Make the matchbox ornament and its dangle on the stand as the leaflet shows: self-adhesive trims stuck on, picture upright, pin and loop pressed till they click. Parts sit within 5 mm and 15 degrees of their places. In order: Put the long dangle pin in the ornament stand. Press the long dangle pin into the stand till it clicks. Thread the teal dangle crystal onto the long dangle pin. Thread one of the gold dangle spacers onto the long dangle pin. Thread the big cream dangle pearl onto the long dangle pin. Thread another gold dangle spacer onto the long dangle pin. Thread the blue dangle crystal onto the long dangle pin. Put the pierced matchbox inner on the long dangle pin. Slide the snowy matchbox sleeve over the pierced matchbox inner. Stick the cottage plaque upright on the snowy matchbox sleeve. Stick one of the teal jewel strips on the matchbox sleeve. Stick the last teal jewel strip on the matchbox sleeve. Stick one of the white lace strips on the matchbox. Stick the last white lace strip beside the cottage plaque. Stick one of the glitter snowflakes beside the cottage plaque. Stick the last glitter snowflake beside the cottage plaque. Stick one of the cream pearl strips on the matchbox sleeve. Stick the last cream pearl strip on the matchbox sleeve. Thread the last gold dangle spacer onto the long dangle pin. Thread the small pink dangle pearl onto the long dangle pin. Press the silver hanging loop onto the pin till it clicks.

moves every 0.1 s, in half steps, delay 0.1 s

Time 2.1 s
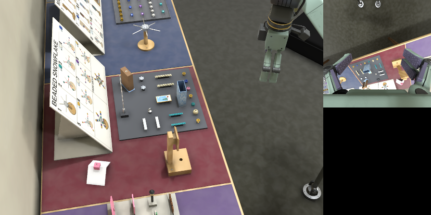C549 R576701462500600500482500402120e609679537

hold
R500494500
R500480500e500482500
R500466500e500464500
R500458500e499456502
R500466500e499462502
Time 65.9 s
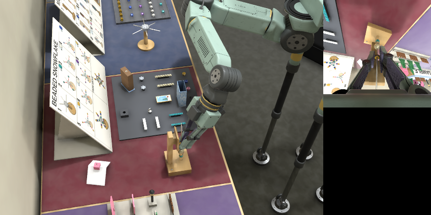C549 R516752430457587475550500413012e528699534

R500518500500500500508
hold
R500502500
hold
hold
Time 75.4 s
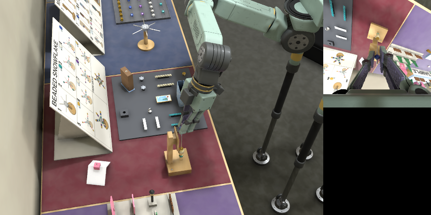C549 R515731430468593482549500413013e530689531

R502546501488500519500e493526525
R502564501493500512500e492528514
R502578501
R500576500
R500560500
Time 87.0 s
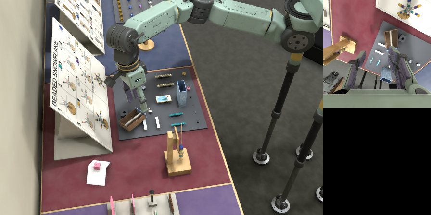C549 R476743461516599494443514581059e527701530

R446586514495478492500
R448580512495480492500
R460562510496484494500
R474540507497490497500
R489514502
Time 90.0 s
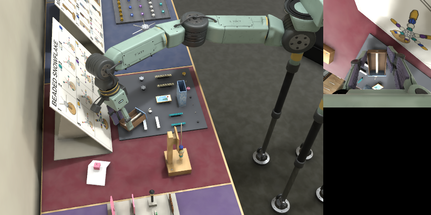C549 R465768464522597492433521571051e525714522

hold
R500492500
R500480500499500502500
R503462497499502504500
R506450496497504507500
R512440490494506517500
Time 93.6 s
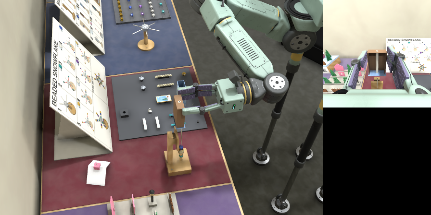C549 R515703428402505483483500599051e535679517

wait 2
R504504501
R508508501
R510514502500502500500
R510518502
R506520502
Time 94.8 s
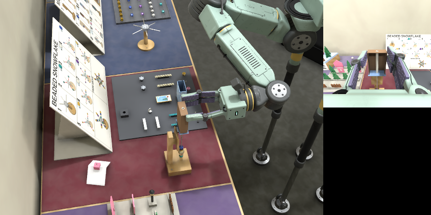C549 R518712429401505484484500599051e533683513

R502510501e504494495
hold
hold
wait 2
R500506500
R500514500
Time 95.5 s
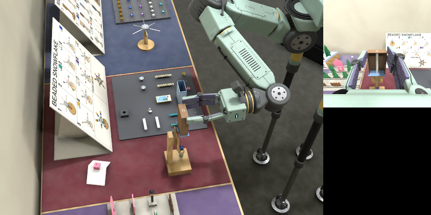C549 R518713429401505484484500599051e534683512

R500526500500498500500
R500536500e499506491
R500548500e502502484
R500556500e503504475
R500556500e501508475
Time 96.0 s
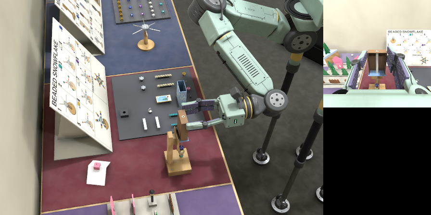C549 R518722429402505483483500599051e534685508

R500556500e501508475
R500546500e501506479
R500532500e501506485
R500518500e501504492
R500512500e500504496
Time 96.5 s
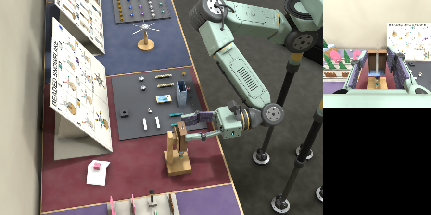C549 R518734429402505483483500599051e534686504

Re501500498
R500502500500500500515
R500500500500500500513
hold
hold
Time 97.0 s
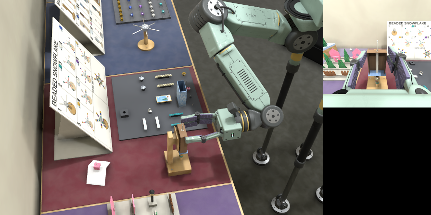C549 R518735429402505483483500599062e534686503

hold
hold
R504496501502500494500
R510490502503500486500
R516482504505498476500
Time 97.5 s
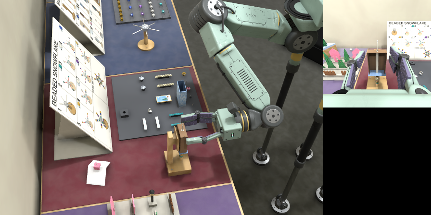C549 R519734429402508483483500599064e534686505

R519480505508498469500
R517482511511494470500
R514486514516488474510
R506494517523482479500e499488564
R500498522526478482500e492508572
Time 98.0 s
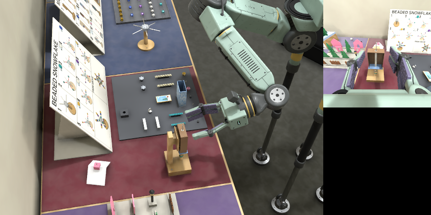C549 R523730431408533480477494597066e534681518

R498500523527478485500e490516571
R497502525527478485500e491522569
R498502523527476485500e493528564
R498502523527476485500e496524561
R498500523527476485500
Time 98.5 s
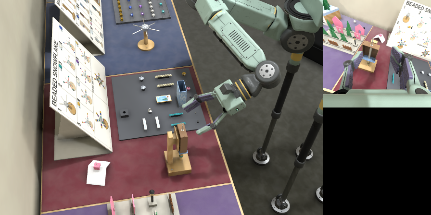C549 R523730437419552472455476586074e532687535

R498500523527478485500
R498500523527478485500
R498500523527476485500
R497500525527476485500
R499500525527478485500
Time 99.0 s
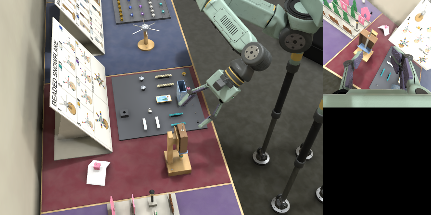C549 R522730443433569472435464566074e534687547

R499502525527478485500
R499502525527478485500
R497500525527476485500
R498500523527476485500
R500500523529478485500
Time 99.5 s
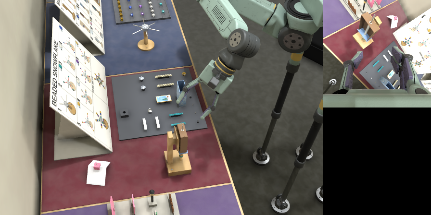C549 R522730450449583478418461541074e535687552

R499500525529478485500
R499502525526476487500
R497504525524474488500
R496506526521472489500
R496506526518470492500
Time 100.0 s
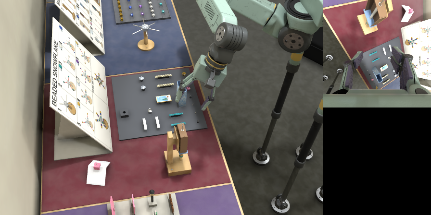C549 R521731456463592490407465512074e536687552

R496508528515468493500
R496510526511466493500
R496512526508464495500
R496514526508462497500e507518533
R496514528508462497500e509514531
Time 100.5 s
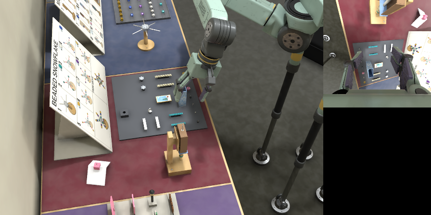C549 R520733464472595490407470479074e536692559

R496512528508464497500
R496512528508464497500
R496512526508462497500
R496514526508462495500
R496514528508462495500
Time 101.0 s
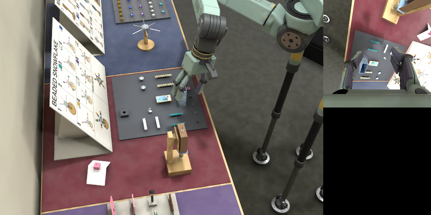C549 R519737471479597488419476447074e538698567

R496514528508462497500
R496512528508462497500
R496512528508464497500
R496514528508464497500
R496514528508462495500
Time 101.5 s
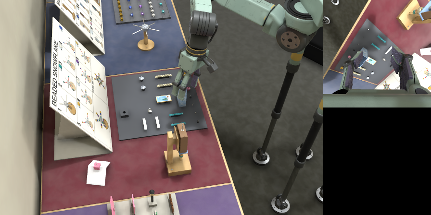C549 R518740478486598489441483421074e540703572

R496512528508462495500
R496512528508462497500e513496518
R496514528508462497500e516484519
R498512529508462497500
R496512528508462497500
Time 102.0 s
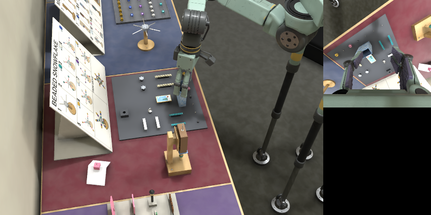C549 R517744486493599492472491405074e543704576

R496514528508462497500e505506508
R496514528508464497500e511488511
R496512528508464497500e514476509
R497510525508466497500e512474507
R497508518505474498500e509484505
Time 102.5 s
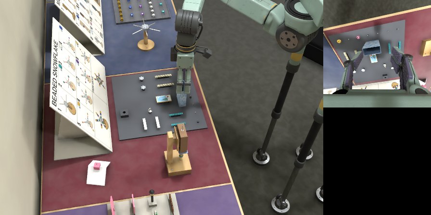C549 R516747493499600498505498400074e545701579

R498504512503484497500
R500502506
hold
hold
R500500500
